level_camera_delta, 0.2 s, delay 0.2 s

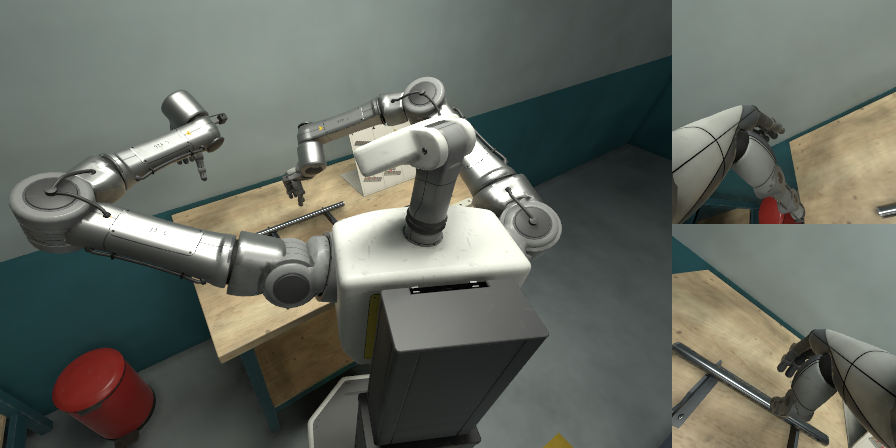R -140 687 907, 0 100 0, -51 0 86, 39, tips 14 23 134, 25 78 136, 7 79 136, -12 79 131. L -408 512 830, 0 100 1, 66 0 -75, 104, tips 9 10 133, 25 -112 135, 6 -113 135, -11 -113 131. Base. Camera 815, 0 66 75, 100 1 0

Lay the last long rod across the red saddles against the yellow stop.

R498503504500500500501t500501500i500500500m500500499r500500500 L498503504500500500500t500500500 B500500500
